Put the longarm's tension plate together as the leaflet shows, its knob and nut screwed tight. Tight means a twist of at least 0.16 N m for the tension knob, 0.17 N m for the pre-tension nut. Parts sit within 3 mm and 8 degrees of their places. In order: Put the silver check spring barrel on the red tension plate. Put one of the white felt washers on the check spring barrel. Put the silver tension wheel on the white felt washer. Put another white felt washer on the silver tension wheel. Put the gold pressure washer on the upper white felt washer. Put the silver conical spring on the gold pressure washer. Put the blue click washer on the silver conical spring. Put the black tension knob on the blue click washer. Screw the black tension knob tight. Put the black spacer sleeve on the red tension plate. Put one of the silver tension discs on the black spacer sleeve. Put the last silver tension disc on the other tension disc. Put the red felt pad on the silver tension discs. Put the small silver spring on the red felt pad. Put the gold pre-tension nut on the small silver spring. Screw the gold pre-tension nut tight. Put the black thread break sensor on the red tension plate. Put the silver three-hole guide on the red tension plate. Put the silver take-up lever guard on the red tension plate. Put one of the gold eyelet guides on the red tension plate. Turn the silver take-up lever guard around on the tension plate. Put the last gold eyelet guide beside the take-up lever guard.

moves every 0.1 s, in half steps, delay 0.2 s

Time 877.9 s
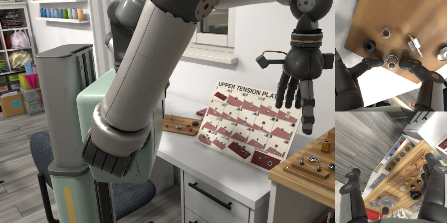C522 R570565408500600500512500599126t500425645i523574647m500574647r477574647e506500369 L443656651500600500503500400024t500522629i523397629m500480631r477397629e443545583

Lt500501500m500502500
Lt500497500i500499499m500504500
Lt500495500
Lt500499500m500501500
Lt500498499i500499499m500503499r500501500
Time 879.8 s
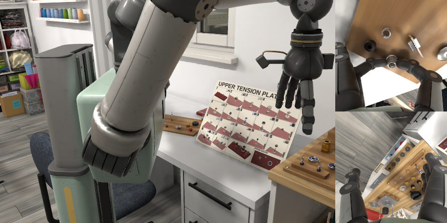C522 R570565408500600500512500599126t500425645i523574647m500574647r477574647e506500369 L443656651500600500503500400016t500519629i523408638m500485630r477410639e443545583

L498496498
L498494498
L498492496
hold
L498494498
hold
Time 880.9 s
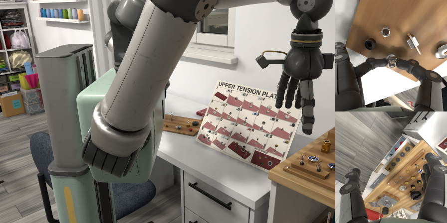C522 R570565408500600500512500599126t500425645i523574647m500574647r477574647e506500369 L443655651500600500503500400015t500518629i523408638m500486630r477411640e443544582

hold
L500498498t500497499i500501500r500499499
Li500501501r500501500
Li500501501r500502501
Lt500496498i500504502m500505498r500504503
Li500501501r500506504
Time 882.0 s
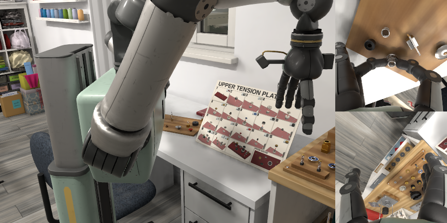C522 R570565408500600500512500599126t500425645i523574647m500574647r477574647e506500369 L443655651500600500503500400014t500518629i523409638m500486630r477413641e443544582

Lr500500499
Lr500501500
Li500501500r500502501
hold
Li500502501r500502501
Li500505503
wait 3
Li500504502
hold
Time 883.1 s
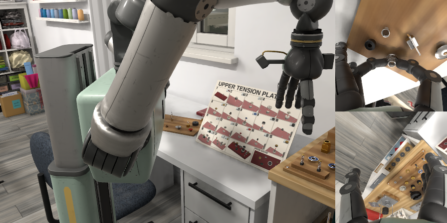C522 R570565408500600500512500599126t500425645i523574647m500574647r477574647e506500369 L443655651500600500503500400014t500518629i523412640m500486630r477418643e443544582

hold
Li500505503
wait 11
L500496498
L500490498
L500482498
L498472500
L498464500
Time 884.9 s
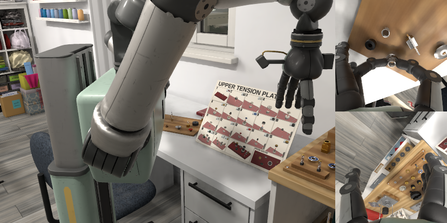C522 R570565408500600500512500599126t500425645i523574647m500574647r477574647e506500369 L443654651500600500503500400014t500518629i523416642m500486630r477418643e443543582

L500460498
L504458496500502500500
L514460494500506500500
L526468491500518500500
L540478489500528500500
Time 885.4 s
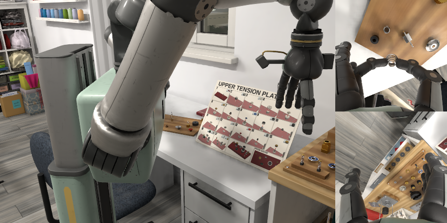C522 R570565408500600500512500599126t500425645i523574647m500574647r477574647e506500369 L444645651500600500503500400014t500518629i523417643m500486630r477418643e444538580

L550484488500534500500
L556490486500534500500
L557490484500534498500
L557490484500536498500e526476499
L556488486500536500500
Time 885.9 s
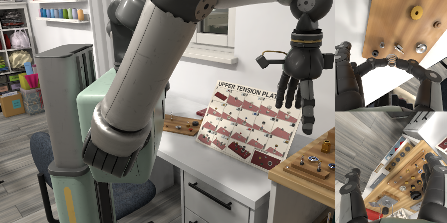C522 R570565408500600500512500599126t500425645i523574647m500574647r477574647e506500369 L455639648499600500478500402014t500518629i523417643m500486630r477418643e448531578

L557488484498536500500
L559488484500536498500
L560488486500536498500
L558488486500534500500
L555490484500534500500
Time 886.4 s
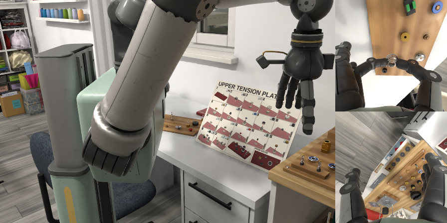C522 R570565408500600500512500599126t500425645i523574647m500574647r477574647e506500368 L472637644500600500446500416014t500518629i523417643m500486630r477418643e455525577

L556488486500536500500
L556488486500536498500
L558488486500534498500
L559488484500534500500
L559490484500536500500
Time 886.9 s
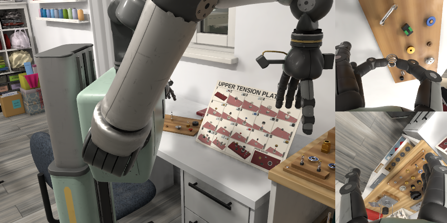C522 R570565408500600500512500599126t500425645i523574647m500574647r477574647e506499368 L488634641500600500421500438014t500518629i523417643m500486630r477418643e462521577

L557492484500536500500
L555490484500536498500
L555488484500534498500
L556488486500534500500e542490497
L556488486500536500500
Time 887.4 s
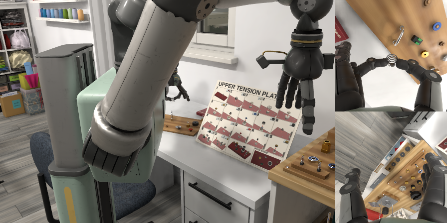C522 R570565408500600500512500599126t500425645i523574647m500574647r477574647e506499368 L504632637500600500405500468014t500518629i523417643m500486630r477418643e470519577

L557488484500536500500
L557488484500536500500
L558490486500534498500
L560490488500534498500
L560492488500536500500
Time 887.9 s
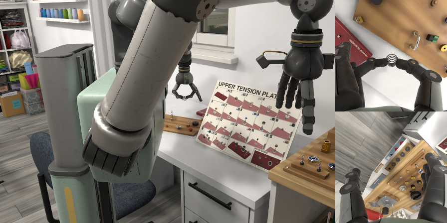C522 R570565408500600500512500599126t500425645i523574647m500574647r477574647e506500368 L520629633499600500400499501014t500518629i523417643m500486630r477418643e481516576

L560494486500536500500
L562496486500534498500
L560496488500534498500
L560498488500536500500
L562498488500536500500e556504492
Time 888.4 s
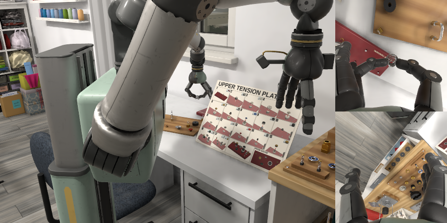C522 R570565408500600500512500599126t500425645i523574647m500574647r477574647e506500368 L537628629500600500406500533014t500518629i523417643m500486630r477418643e491517575

L564498488500536498500
L564496488502536498500
L564498488502534500500
L564498488500534500500
L560500488500534498500
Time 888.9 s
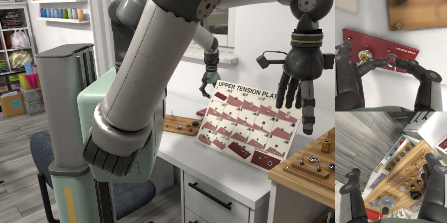C522 R570565408500600500512500599126t500425645i523574647m500574647r477574647e506499368 L555628626500600500423500563014t500518629i523417643m500486630r477418643e505518574

L558502490500534498500
L554500490500530498500
L546500490500526500500
L532504493500520500500
L520512495500512498500
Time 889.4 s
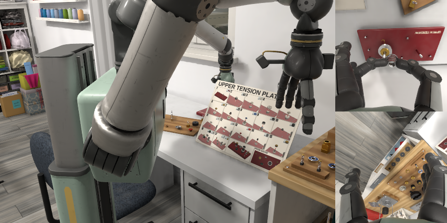C522 R570565408500600500512500599126t500425645i523574647m500574647r477574647e506499368 L571629624500600500446500584014t500518629i523417643m500486630r477418643e517522571

L508518498
L500520500
L498518498500500500500
L498510496
L498504496
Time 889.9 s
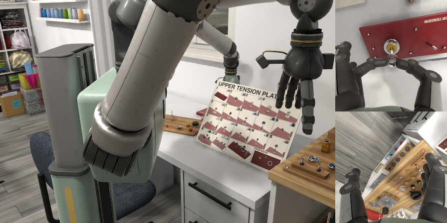C522 R570565408500600500512500599126t500425645i523574647m500574647r477574647e506499368 L577633623500600500455500589014t500518629i523417643m500486630r477418643e522526571

hold
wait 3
L498498500
L498500500
L498504498
L498508498
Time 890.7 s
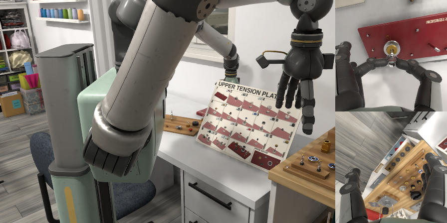C522 R570565408500600500512500599126t500425645i523574647m500574647r477574647e506499368 L577635623500600500455500589014t500518629i523417643m500486630r477418643e522527572

L496510498
L496512498
L498516496
L498520496
L498518498
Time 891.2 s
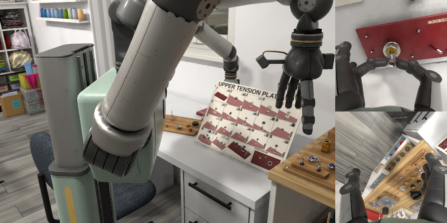C522 R570565408500600500512500599126t500425645i523574647m500574647r477574647e506499368 L577638623500600500455500589014t500518629i523417643m500486630r477418643e522528573

L498514498
L498510498
L498508498
L498506498
L498504498
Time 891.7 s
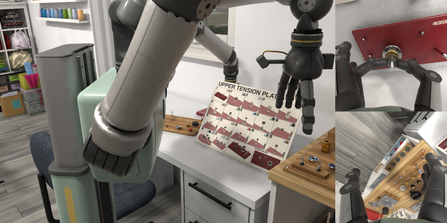C522 R570565408500600500512500599126t500425645i523574647m500574647r477574647e506499368 L576643623500600500455500589014t500518629i523417643m500486630r477418643e523531574

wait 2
Lt500498499
Lt500499500m500502500
Lt500501500m500499500
hold
Lt500501500m500498500
Lt500502500
Lt500504500m500497500
Lt500507500i500493496m500493500r500493496
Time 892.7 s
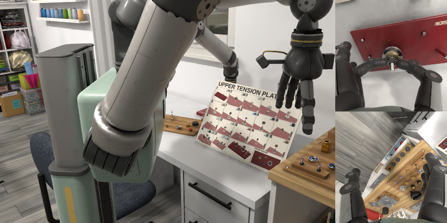C522 R570565408500600500512500599126t500425645i523574647m500574647r477574647e506499368 L577644623500600500455500589016t500519629i523417643m500485631r477418643e523531574

Li500487492m500492500r500487492
Li500487491r500487491
Li500489492r500489492
Li500492493r500492494
hold
